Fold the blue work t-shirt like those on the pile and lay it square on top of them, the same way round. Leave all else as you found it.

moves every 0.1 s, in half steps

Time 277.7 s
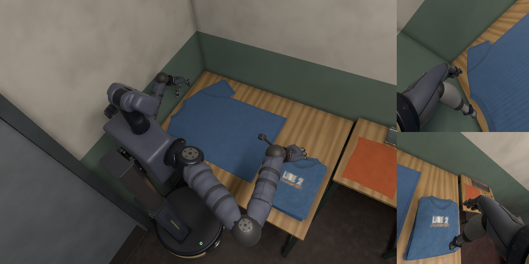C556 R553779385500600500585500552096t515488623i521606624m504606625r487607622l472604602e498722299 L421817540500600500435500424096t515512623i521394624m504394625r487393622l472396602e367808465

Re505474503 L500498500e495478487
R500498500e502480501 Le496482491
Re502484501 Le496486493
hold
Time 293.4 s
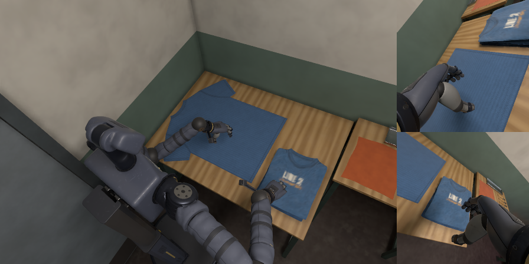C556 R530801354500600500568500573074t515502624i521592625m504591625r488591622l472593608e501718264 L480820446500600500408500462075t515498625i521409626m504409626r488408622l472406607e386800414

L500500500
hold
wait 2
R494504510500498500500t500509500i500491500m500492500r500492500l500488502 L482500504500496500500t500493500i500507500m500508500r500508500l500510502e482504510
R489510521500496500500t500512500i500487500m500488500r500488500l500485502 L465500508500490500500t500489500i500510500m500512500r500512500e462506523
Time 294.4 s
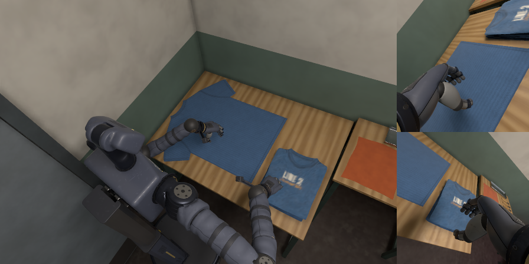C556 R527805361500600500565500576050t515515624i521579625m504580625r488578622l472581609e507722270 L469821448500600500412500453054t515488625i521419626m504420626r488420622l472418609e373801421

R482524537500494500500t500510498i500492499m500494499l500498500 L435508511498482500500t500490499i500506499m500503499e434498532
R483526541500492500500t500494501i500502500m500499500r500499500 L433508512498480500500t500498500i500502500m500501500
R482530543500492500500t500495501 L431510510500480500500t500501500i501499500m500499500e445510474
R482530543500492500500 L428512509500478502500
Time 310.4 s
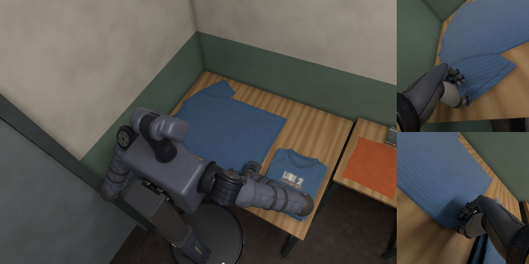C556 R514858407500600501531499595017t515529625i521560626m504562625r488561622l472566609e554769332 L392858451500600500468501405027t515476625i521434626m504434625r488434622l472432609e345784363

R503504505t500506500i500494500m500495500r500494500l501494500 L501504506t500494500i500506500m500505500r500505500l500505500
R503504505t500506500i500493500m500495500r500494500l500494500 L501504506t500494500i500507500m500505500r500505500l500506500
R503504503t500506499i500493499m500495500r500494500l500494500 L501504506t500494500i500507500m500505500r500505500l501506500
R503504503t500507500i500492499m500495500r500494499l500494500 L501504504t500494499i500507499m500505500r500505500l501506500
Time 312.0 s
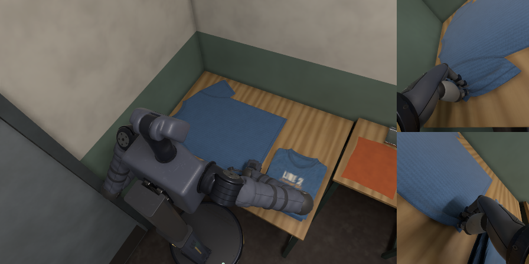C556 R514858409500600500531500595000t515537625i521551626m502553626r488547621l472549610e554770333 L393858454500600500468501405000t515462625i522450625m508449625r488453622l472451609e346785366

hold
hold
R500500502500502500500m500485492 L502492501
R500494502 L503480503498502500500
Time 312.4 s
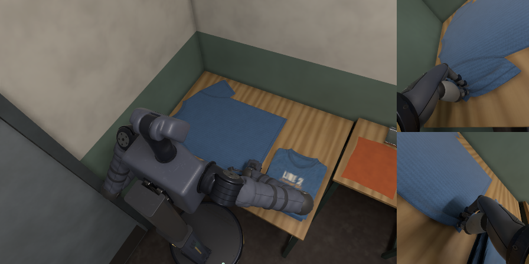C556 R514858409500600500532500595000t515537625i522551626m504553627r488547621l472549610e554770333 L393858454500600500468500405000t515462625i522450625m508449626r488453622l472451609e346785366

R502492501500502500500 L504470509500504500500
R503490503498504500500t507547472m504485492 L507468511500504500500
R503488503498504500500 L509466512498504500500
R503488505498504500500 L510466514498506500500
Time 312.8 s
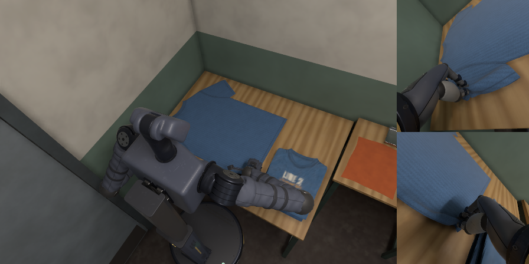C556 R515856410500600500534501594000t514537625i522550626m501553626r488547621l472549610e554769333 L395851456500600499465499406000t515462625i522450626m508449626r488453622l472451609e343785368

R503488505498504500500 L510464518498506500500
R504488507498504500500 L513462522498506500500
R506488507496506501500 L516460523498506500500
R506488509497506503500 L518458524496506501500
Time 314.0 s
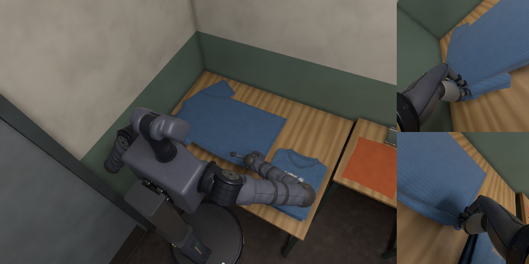C556 R519848416495599490545511589000t514537625i521550626m501553626r488547621l472549610e556765340 L406827474495600492452491413000t515462625i522450626m508449625r488453622l472451609e341789404

R512488516491506504500e506486523 L532464548493508504500
R511490514491506504500t508548472e505490519 L530468546493506504500
R506494509e501496512 L520480530496504501500
hold
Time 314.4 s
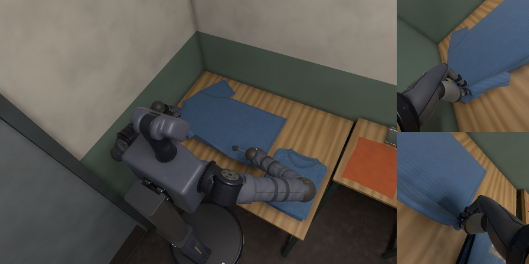C556 R521846419491598484548518586000t514537625i521550626m501553626r488547621l472549610e557763343 L413819484492599487448485416000t515462625i522450626m508449625r488453622l472451609e346790419

hold
hold
R500500500
hold
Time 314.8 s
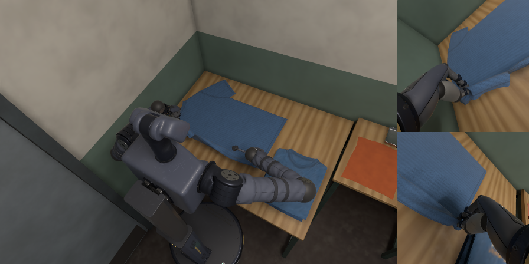C556 R521845418491598485548518586000t514537625i521550626m501553626r488547621l472549610e557763343 L413819484493599488448486416000t515462625i522450626m508449625r488453622l472451609e346789419

hold
R500500502
hold
hold
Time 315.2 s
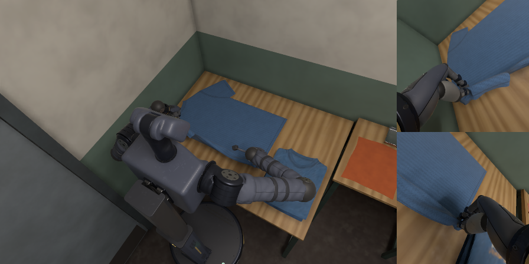C556 R521846419491598485548518586000t514537625i521550626m501553626r488547621l472549610e557763344 L413819484493599488448486416000t515462625i522450625m508449625r488453622l472451609e346790419

hold
hold
hold
hold
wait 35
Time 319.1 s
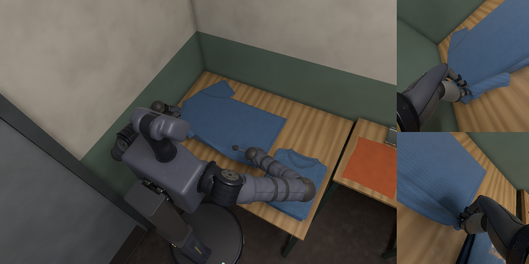C556 R521846419491598485548518586000t514537625i521550626m501553626r488547621l472549610e557763344 L413819484493599488448486416000t515462625i522450625m508449625r488453622l472451609e346790419

R506498509497504503500 L518492524497504503500
R512496518493506504500 L534486549495506505500
R516498523491506504500 L541494562493508506500
R513504522491506506500 L539512559493508504500
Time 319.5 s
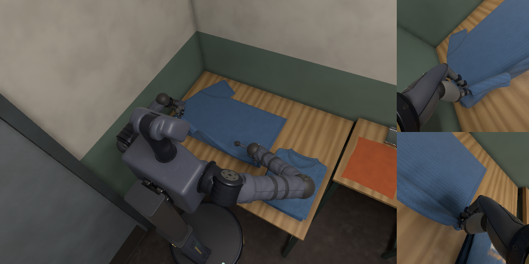C556 R523845422488597480551523583000t514537625i521550626m501553626r488547621l472549610e557763347 L419818494489598484445480419000t515462625i522450625m508449625r488453622l472451609e352789430

R512506518491508506500 L535520553495508503500
R512506516491508506500 L534524547495508503500
R510506516493506504500 L533528546495508503500
R512510516493506504500 L531534546495508503500
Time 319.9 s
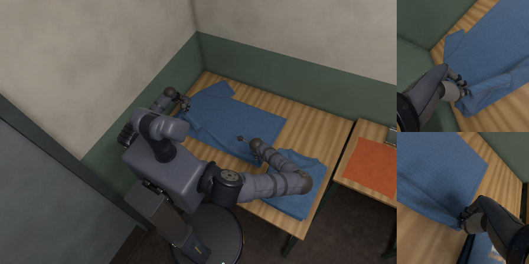C556 R525847426483595475554530578000t514537625i521550626m501553626r488547621l472549610e556763351 L426824504485597480441475424000t515462625i522450625m508449625r488453622l472451609e362789440

R510512516493506506500 L531536546495508503500
R510510514493506506500 L529536543497508505500
R509510512495506503500 L528536539497508505500
R509510510495506503500 L525538535497506503500
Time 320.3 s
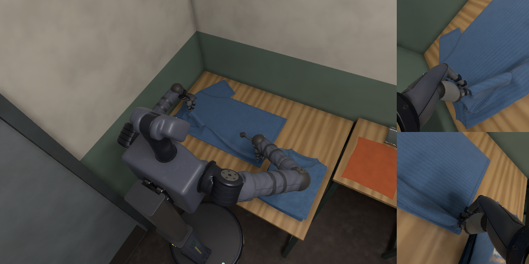C556 R527849429478593471556536574000t514537625i521550626m501553626r488547621l472549610e555764355 L432832513480595477437470428000t515462625i522450625m508449625r488453622l472451609e373787447

R509512510495506503500 L524538533499506502500
R507512511495506503500 L522538532499506502500
R506512509497506503500 L519538528499506502500
R506512509497506503500 L519538526498506500500
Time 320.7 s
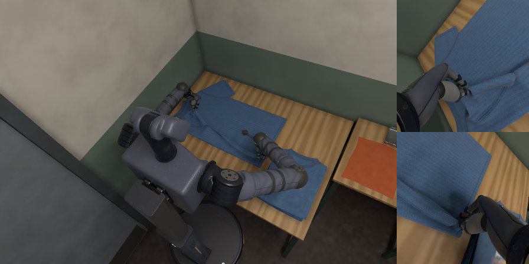C556 R529852431475592469559540571000t513537625i521550626m501553626r488547621l472549610e553765358 L437841520477594476435467432000t515462625i522450625m508449625r488453622l472451609e382785452

R506512507499506502500e495500514 L516538523500506500500
R504512507499504502500 L515536521500506502500
R505510505498504500500 L512536518500506502500
R503510505498504500500 L512534516500506500500
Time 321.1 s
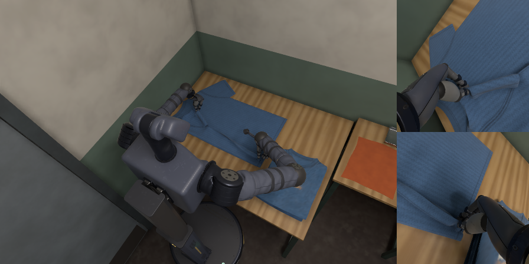C556 R529854432473591469560542568000t513537625i521550626m501553626r488547621l472549610e552765360 L439848524476594476432466435000t515462625i522450625m508449625r488453622l472451609e391783455

R503510503500504500500 L508532515500504500500
R503510503500504502500 L509530510500504500500
R502508501 L506528507
R500506502500502500500t508548472 L503524505500504500500
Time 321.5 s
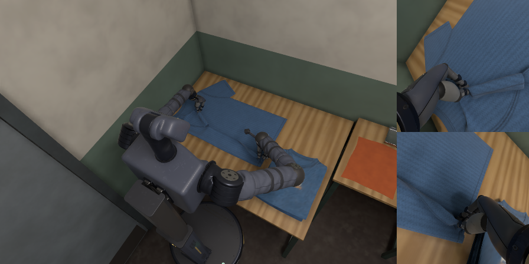C556 R530856433471591469562542567000t513537625i521550626m501553626r488547621l472549610e551766361 L441855526475594477430466437000t515462625i522450625m508449625r488453622l472451609e397780457

L501514504
R500502500
hold
hold
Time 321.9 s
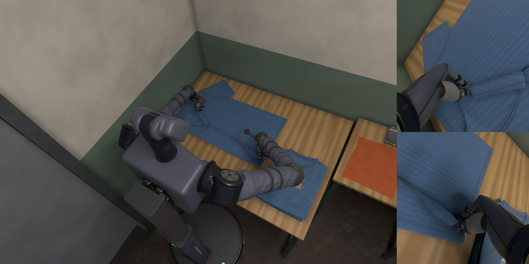C556 R530857433471591470562542566000t513537625i521550626m501553626r488547621l472549610e551767361 L441856526475594477429466438000t515462625i522450625m508449625r488453622l472451609e399779458

hold
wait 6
R502500501t508547473 L502500501t506456474i496525486
R503500503t506534484i498486493m504492495r499506501l499505500 L505500503t504469485i497514493m497506496r499494500l499495500
R503498505501502498500t503508496i500505500m502505498r499515501l499513500 L507500503504500499500t501493496i499496499m496493499r500487500l499488501
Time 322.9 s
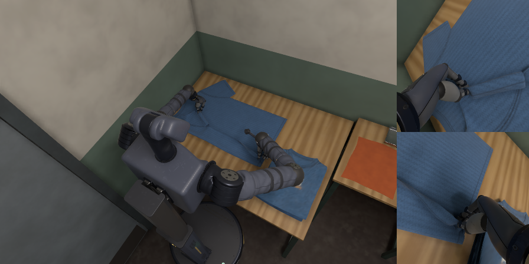C556 R530857433471591470562542566000t514537625i522550626m502553626r487549621l472550610e551767361 L442856527475594477429466438000t515462625i523450626m508448625r487452622l472450609e399779458

R505498505503500495500t501490499i499511499m501513499r500517500l500519500 L507500503505500497500t500510499i499484501m497487500r500483501l500481500
R505498505505500495500t501487499i499516499m501513499r501511500 L505500503503500495500t500514500i497483500m498485500r501490500l501488500
R506500507507500494500t500485500i499515499m501510500r501508500 L507498504505500495500t500516501i497485499r500491499l501494499
R503500505508500492500t500494500i500508500m501504500r500504500l501503499 L507500504506500492500t500506500i499495499m499496500r500495499l501496499
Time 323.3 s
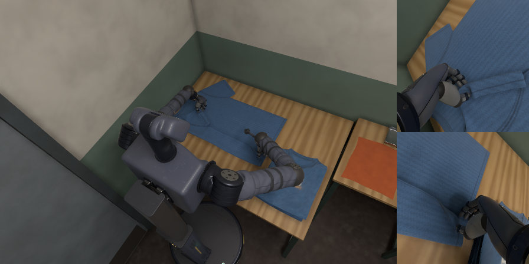C556 R531856434474592472564538567021t515529624i521564625m504566625r488564622l472568610e551767361 L443856528477595479429469437021t515471624i522435626m504434625r488437622l472433610e399780458

R505500505510500489500t500499501i500501501m500500501 L507500504508500490500t500501500
R508500508514500489500t500503500i500502500m500501500r500498500l500498500 L510500506509500487500l500498500
R510502514517500486500t501508499i500499500m500499500r500497500l500497500 L514500507513500487500
R512502516518500481500t501513497i500496499m500497499r500496500l500496500 L517502510515500484500
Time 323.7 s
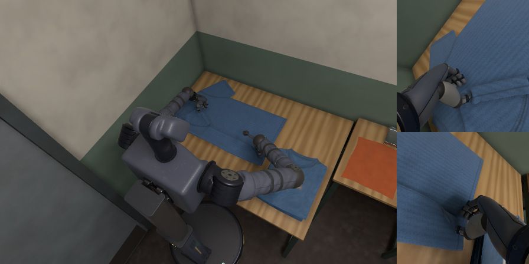C556 R534857437483597482567525570025t515528624i521569625m504568625r488566622l472567609e551768359 L446856529486598487426481435027t515474624i521432625m504432625r488432621l472430609e396783455

R512502518522500478500l500498500 L519502512516500482500
R515500519524500478500t500505499 L522500513518500479500
R517500521522500480500t500499501i500500501r500499500l500499500e495512495 L524500513518500479500
R517498521520500481500t499489503i500503501m500502501r500505500l500504500e494510499 L524498513516500482500
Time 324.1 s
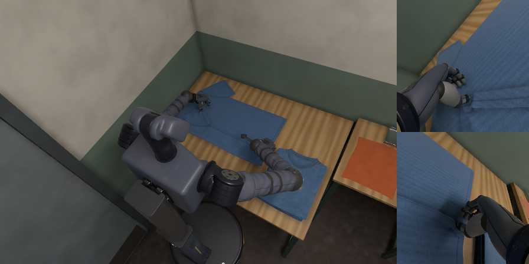C556 R537857442498600498569503573013t516537622i521565625m504565624r488563622l472565609e549771358 L451856533500600500425500434027t515474624i521432625m504432625r488432621l472430609e395786452

R515496519519500483500r500505500e494510499 L524496513513500485500
R514490517515500486500l500504500 L522488513511500487500
R517480519512500489500t500497500 L522480513510500489500
R514466517506500492500 L519468512
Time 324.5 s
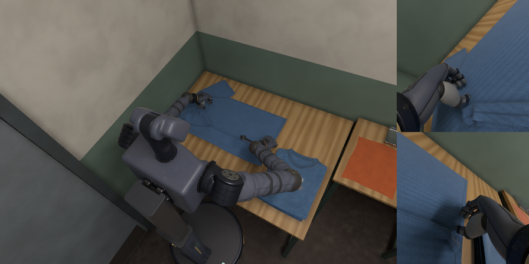C556 R541855446508599509568488572025t515527625i521567625m504567625r487568622l472570609e548772358 L456854536509599509425513435027t515474624i521432625m504432625r488432621l472430609e396787451

R511456514 L517456510501500498500
R511454512 L512452507
R508454508 L507454504
R503458505 L505460503
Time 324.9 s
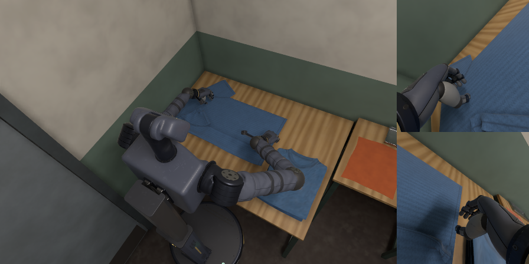C556 R543845449510599510568486572026t515526624i521567625m504567625r487568622l472570609e551768358 L459845538510599509426514435027t515474624i521432625m504432625r488432621l472430609e395786452

R500466502e512480499 L502468501
R500478502 L502482500
R500492500
hold
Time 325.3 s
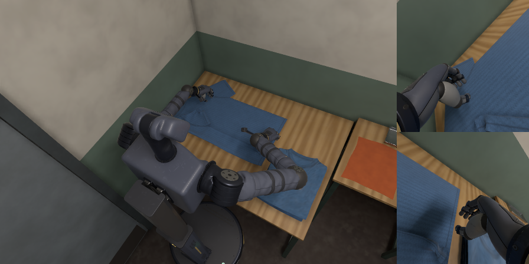C556 R544840449510599510568486572026t515526624i521567625m504567625r487568622l472570609e553766357 L459840538510599509426514435027t515474624i521432625m504432625r488432621l472430609e394786452

hold
L500500500
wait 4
B504500500
B515500500
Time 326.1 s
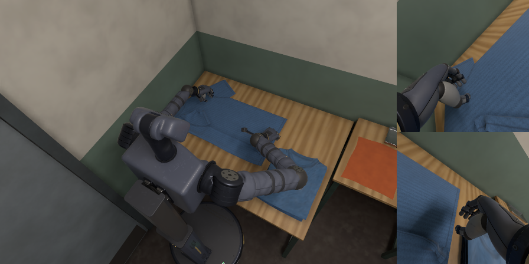C556 R544840450510599510568486572026t515526624i521567625m504567625r487568622l472570609e553766358 L459840538510599509426514435027t515474624i521432625m504432625r488432621l472430609e394786453

B530500500
B543500500
B552500500
B555500500
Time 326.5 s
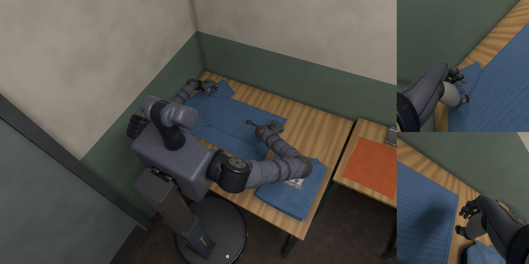C556 R551840461510599510568486572026t515526624i521567625m504567625r487568622l472570609e562766372 L467840549510599510426514435027t515474624i521432625m504432625r488432621l472430609e404786467

R500500500 B552500500
B544500500
B532500500
B517500500
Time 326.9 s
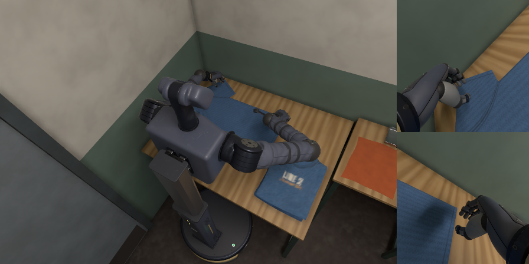C556 R564841480509599510568486572026t515526624i521567625m504567625r487568622l472570609e573766388 L480841569510599509426513435027t515474624i521432625m504432625r488432621l472430609e414785482

hold
hold
hold
hold
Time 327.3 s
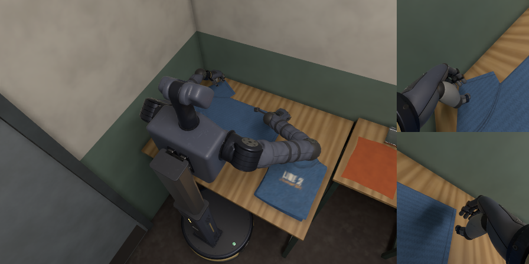C556 R564840480510599510568486572026t515526624i521567625m504567625r487568622l472570609e573766389 L480840569510599509426514435027t515474624i521432625m504432625r488432621l472430609e415785483

hold
hold
hold
hold
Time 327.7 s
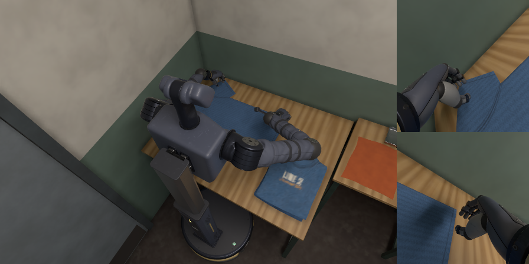C556 R564840481510599510568486572026t515526624i521567625m504567625r487568622l472570609e573766389 L480841569510599509426514435027t515474624i521432625m504432625r488432621l472430609e415786483

hold
hold
R500500502e504506499 Le496512501
R500498500e508510498 L500498500e494520501
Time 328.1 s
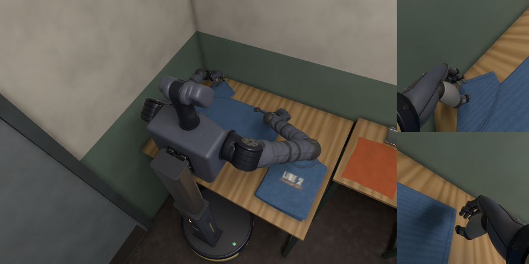C556 R564840480510599510568486572026t515526624i521567625m504567625r487568622l472570609e573766388 L480840569510599509426514435027t515474624i521432625m504432625r488432621l472430609e414786483

Re509514496 Le492526502
Re509516496 Le492526502
Re509520496 Le493532504
Re512522497 Le491534504
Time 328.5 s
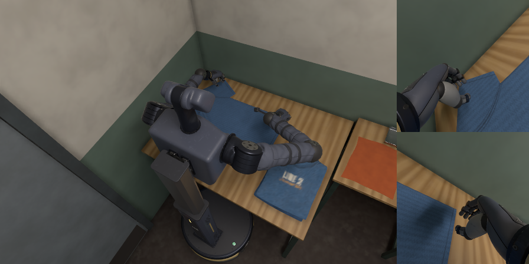C556 R564840480510599510568486572026t515526624i521567625m504567625r487568622l472570609e575770388 L480840569510599509426514435027t515474624i521432625m504432625r488432621l472430609e413792484

Re512522497 Le491536506
Re510522498 Le493536506
Re510524498 Le495536505
Re510524498 Le496536507
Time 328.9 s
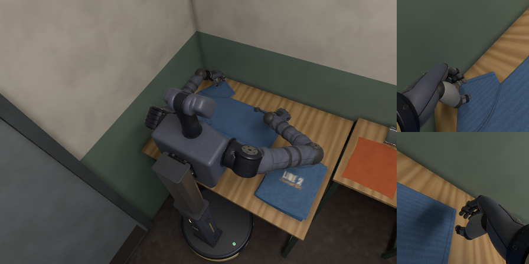C556 R564840480510599510568486572026t515526624i521567625m504567625r487568622l472570609e578775387 L480840569510599509426514435027t515474624i521432625m504432625r488432621l472430609e411800485

Re510524498 Le496534507
Re508522498 L500500500e496530507
Re506518499 Le497526507
R500500500e506516501 Le497522507
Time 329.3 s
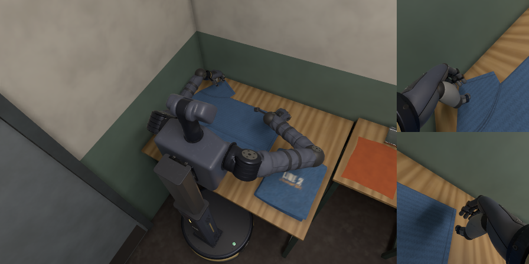C556 R564840480510599510568486572026t515526624i521567625m504567625r487568622l472570609e579779386 L480840569510599509426514435027t515474624i521432625m504432625r488432621l472430609e410807486

R500502500e504512501 L500500500e499518504
Re502510500 L500502500e499512504
Le500506502
hold
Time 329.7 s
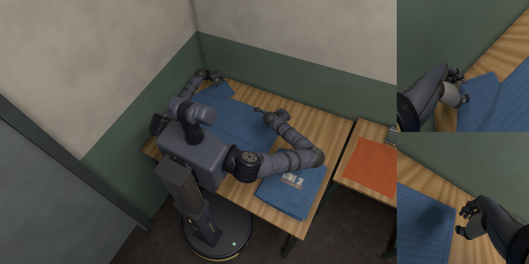C556 R564840480510599510568486572026t515526624i521567625m504567625r487568622l472570609e580781386 L480840569510599509426514435027t515474624i521432625m504432625r488432621l472430609e410810487

hold
hold
R506504509499502502500t500496500i500504500m500504500r500504500l500504500 L504502507499498502500t500505500i500495500m500495500r500495500l500494500
R510506518497502503500t500495500i500505500m500505500r500505500l500505500 L508506517497496503500t500506500m500494500r500494500
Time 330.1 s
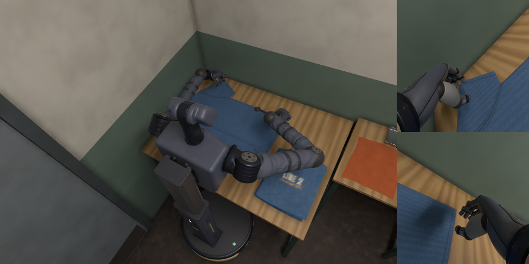C556 R565841481509599509569487572030t515524624i521570625m504569625r487570622l472572609e580781387 L480840570509599509426513434032t515477624i521430625m504430625r487429622l472427609e411809488

R514510523497502503500 L509508522497494503500
R516512525495504505500m500502500 L510512524495492505500t500502500
R517514527495504505500 L512514524495490505500
R515518527495504505500 L512516524495490505500
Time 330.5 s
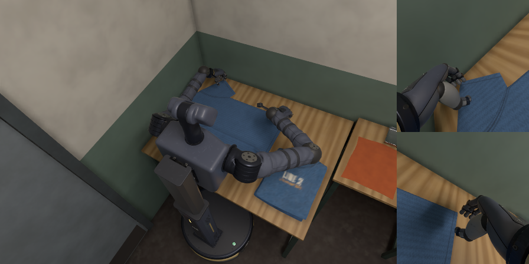C556 R568843487506600505571492570035t515522624i521572625m504572625r487573622l472575609e578782392 L482843575506600505430508429038t515480624i521427625m504426625r487426622l472425609e417805491

R514522523494506508500 L512520524495490505500
R513524522494506508500 L511522522493490506500
R511524520495504505500 L509524519493490506500
R510526514497504503500 L508526515495492505500
